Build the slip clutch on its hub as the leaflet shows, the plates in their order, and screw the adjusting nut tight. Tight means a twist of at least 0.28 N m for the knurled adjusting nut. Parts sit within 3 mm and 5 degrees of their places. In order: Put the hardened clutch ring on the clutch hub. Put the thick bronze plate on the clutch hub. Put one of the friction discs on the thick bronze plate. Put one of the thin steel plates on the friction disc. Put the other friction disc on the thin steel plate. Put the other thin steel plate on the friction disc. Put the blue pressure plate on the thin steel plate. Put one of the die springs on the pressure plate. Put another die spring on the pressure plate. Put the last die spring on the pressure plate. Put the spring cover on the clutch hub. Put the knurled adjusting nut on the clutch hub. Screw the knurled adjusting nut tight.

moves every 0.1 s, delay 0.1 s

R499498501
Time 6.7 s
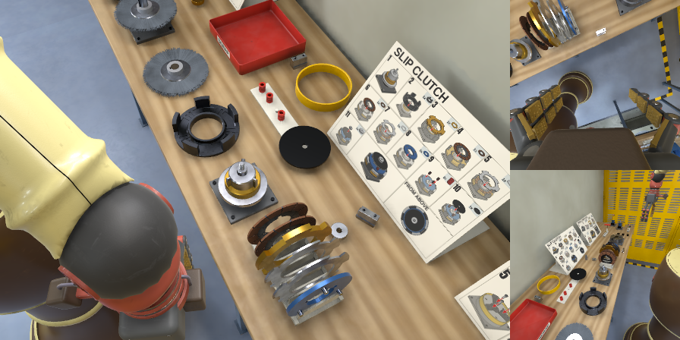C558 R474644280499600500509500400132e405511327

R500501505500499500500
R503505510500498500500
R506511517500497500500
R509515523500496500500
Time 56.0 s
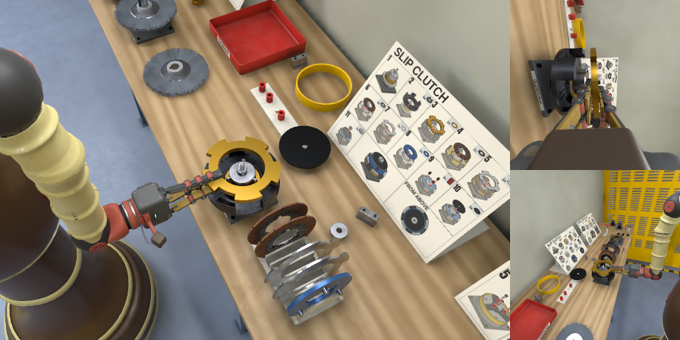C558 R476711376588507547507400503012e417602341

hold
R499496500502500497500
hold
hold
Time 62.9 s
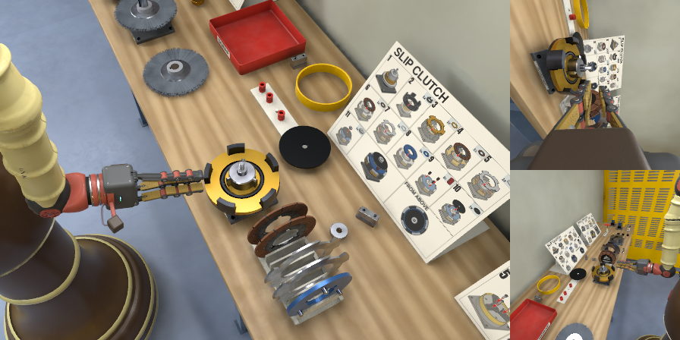C558 R467697368594526520526404503016e410575352

R514476495498511511500
R516477494498511511503
R517480494498511511492e486459524
R516483495499510511500
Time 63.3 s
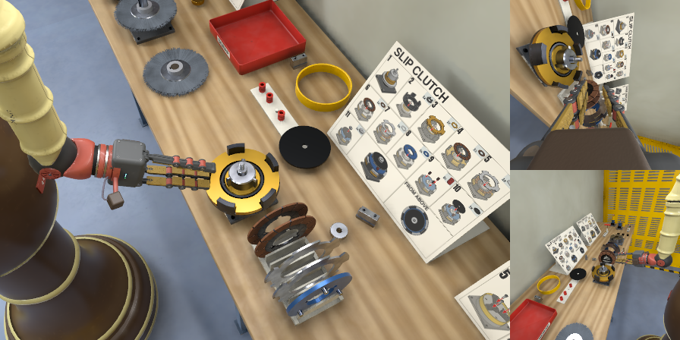C558 R474688366591542504542409501031e405556362

R514484496499508512500
R512487496499505514500
R512486496500502515500e484468502
R511487495501501516500
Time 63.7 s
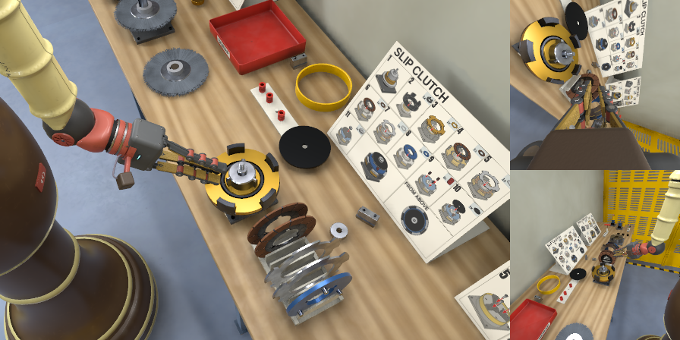C558 R479684365583556497556417498016e401545366

R511487494500501516500
R511490495500501516500
R513492495500501515500e498487499
R513495495501501516500
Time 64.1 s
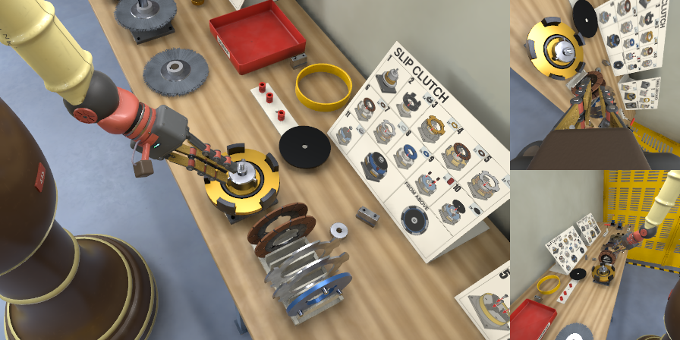C558 R485679363566575497575434496016e396532365

R513497494501501516500
R514498495501502515500e511502499
R515500495501503515500e509510499
R515499493501504515500
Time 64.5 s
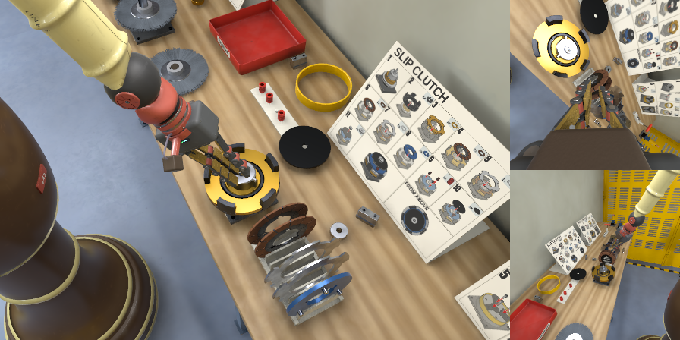C558 R491679361549587497587451493016e398531365

R515497492500504515500
R516496494501504515500
R514500495501505514500
R513500496501508510500
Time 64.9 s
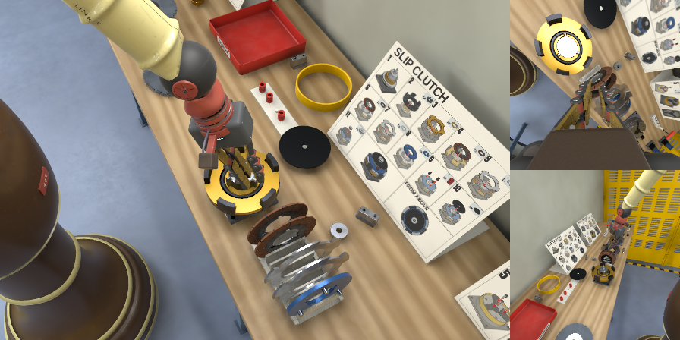C558 R499679358526596496595474486016e408536364

R512500497501512506500
R512500498501514504500
R512501498501515504500
R512502498501515504500
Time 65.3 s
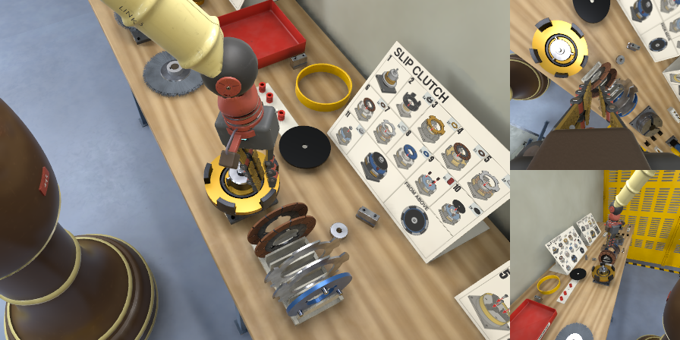C558 R505680357517598493593482467016e415541364

R512503498501515503500
R511504498500514503500
R509505498500514504500
R509504499501515504500
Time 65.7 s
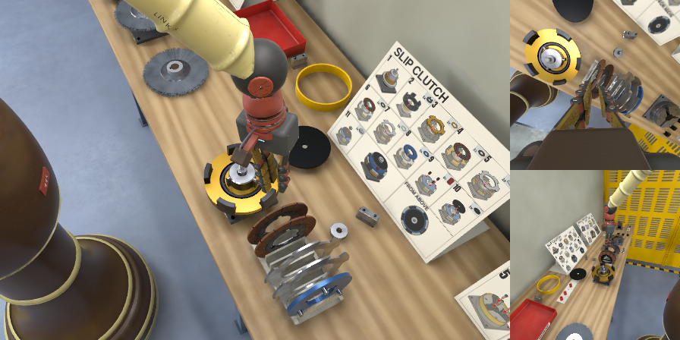C558 R509682356510599491585487450016e419545364

R508504499501515503500
R506505498501514503500
R503506498501514504500
R501508498501515504500
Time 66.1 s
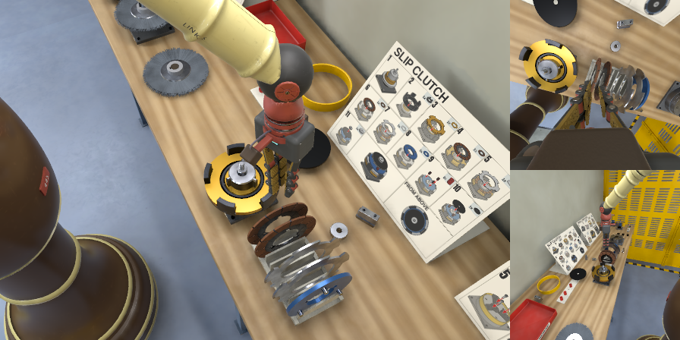C558 R513685356502600492573493432016e425551364

R501509498501515503500
R501512498501514503500
R500513498501514504500
R500513498500513504500
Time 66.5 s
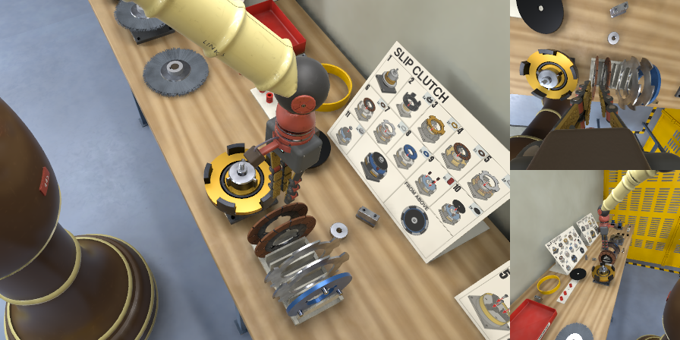C558 R514690355495600494557498418016e430557363

R499510498500510503500
R498507499500507501500
R498504499501505500500
hold
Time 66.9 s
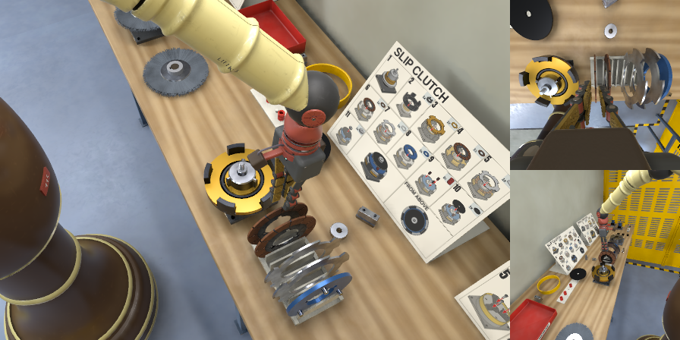C558 R514695354490599495545500410016e434563362

R499499500500500500500
hold
hold
hold
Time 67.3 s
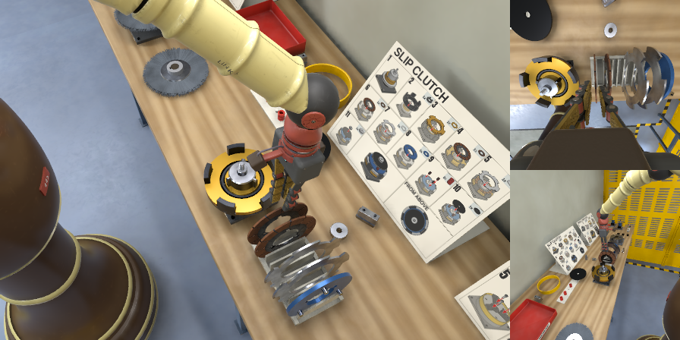C558 R514695354490599495544500410016e435563362

hold
hold
hold
R499498499
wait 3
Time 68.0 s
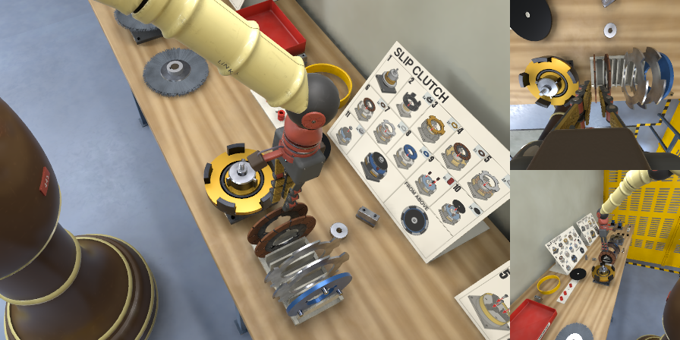C558 R514695354490599495544500410016e435563362

R499499500
R499501499
R499503498
R499504498
R499504499
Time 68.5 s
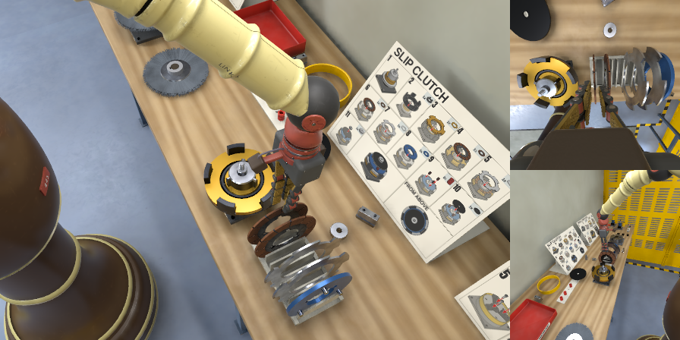C558 R514697354490599495544500410016e435564362

R498505500
R498505500
R498504500
R498503499
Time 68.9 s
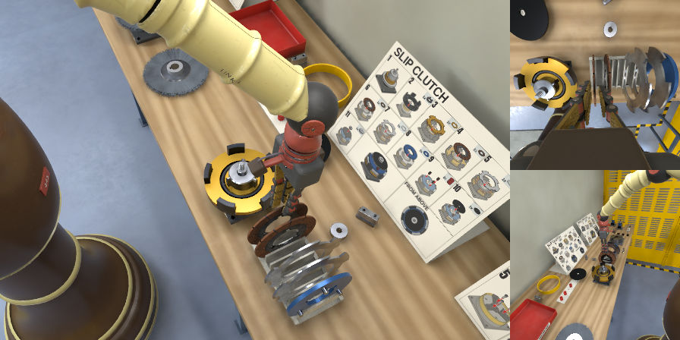C558 R514699354490599495544500410016e436566362

R498504499
R498504500
R498504500
R499504500
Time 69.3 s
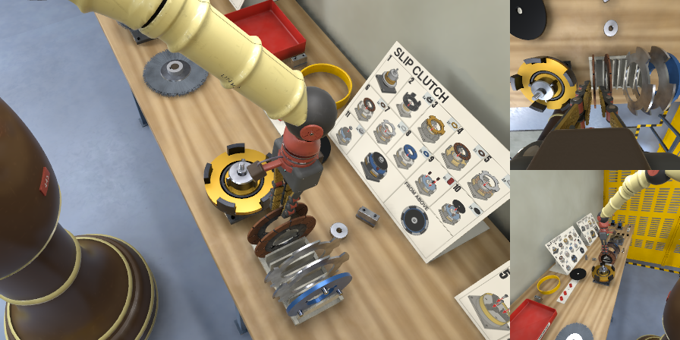C558 R514702353490599495544500410016e436567362

R498504499
R498504500
R498504500
R498504500
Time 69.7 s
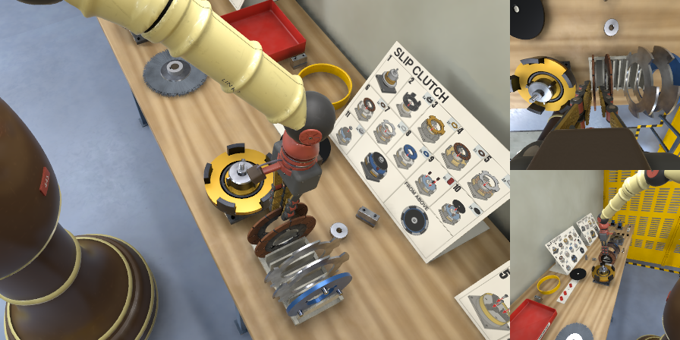C558 R513704353490599495544500410016e437569361

R498504499
R498503499
R498502500
R499501500
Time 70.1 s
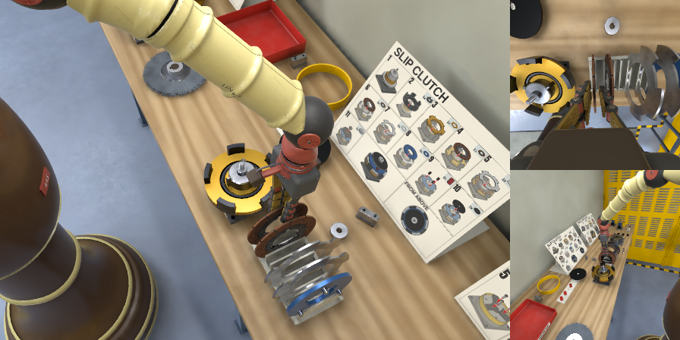C558 R513707353490599495544500410016e437570361

hold
R499498500
hold
hold
R499498500500500500484
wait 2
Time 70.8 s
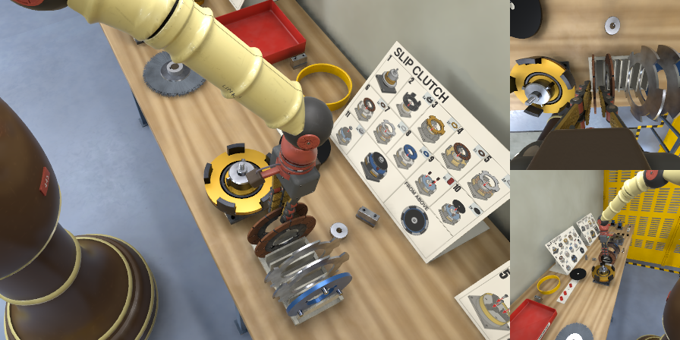C558 R513707353490599495544500410016e438570361

hold
hold
hold
hold
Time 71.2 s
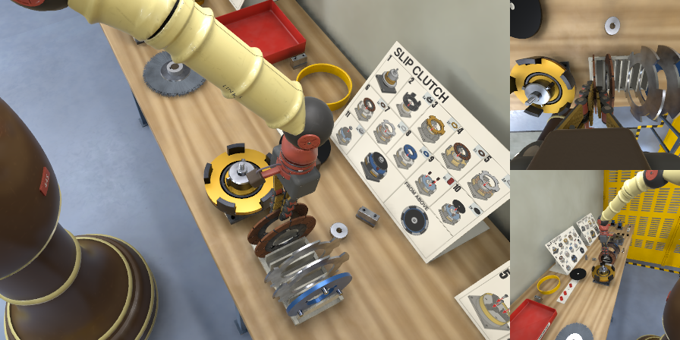C558 R513707353490599495544500410004e438570361

hold
hold
hold
hold
